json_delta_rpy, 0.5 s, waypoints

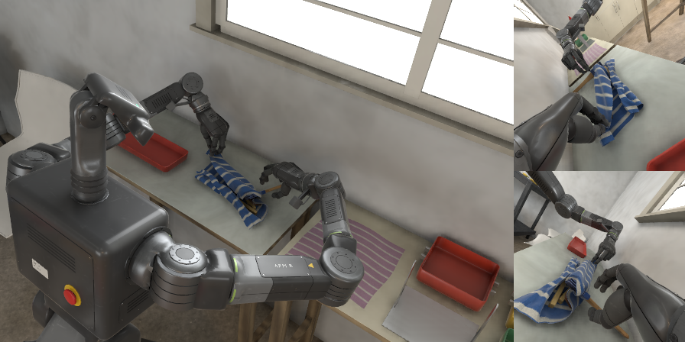R 577 -98 843, 7 50 -86, 17 85 51, 36, tips 15 21 124, 24 72 125, 6 72 125, -10 40 66, -21 39 59. L 612 149 836, 0 -6 -100, 9 99 -6, 0, tips 13 -45 124, 25 -51 126, 7 -54 127, -10 -43 56, -22 -42 51. Base. Camera -319 -608 1757, 65 41 -64, 58 -81 7

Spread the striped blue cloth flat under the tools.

{"right": {"position": {"x": -1.0, "y": 0.1, "z": -3.2}, "rotation": {"roll": 2.7, "pitch": 0.7, "yaw": -3.4}, "grip": 0.37, "thumb": {"thumb_x": -0.4, "thumb_y": -0.4, "thumb_z": 0.6}, "index": {"index_x": 0.0, "index_y": -0.5, "index_z": 0.3}, "middle": {"middle_x": -0.1, "middle_y": -0.1, "middle_z": 0.1}, "ring": {"ring_x": 0.0, "ring_y": 0.0, "ring_z": 0.1}, "little": {"little_x": 0.5, "little_y": 0.7, "little_z": -0.6}}, "left": {"position": {"x": 0.0, "y": 0.8, "z": 0.8}, "rotation": {"roll": 0.3, "pitch": -0.1, "yaw": -0.6}, "thumb": {"thumb_x": 7.2, "thumb_y": -38.5, "thumb_z": -23.3}, "index": {"index_x": -7.9, "index_y": 22.7, "index_z": -11.6}, "middle": {"middle_x": -3.6, "middle_y": 24.2, "middle_z": -15.0}, "ring": {"ring_x": -0.2, "ring_y": 0.2, "ring_z": -0.1}, "little": {"little_x": 0.6, "little_y": 1.0, "little_z": 0.6}}, "base": {"forward": 0.0, "left": -0.1, "turn_left": 0.0}}
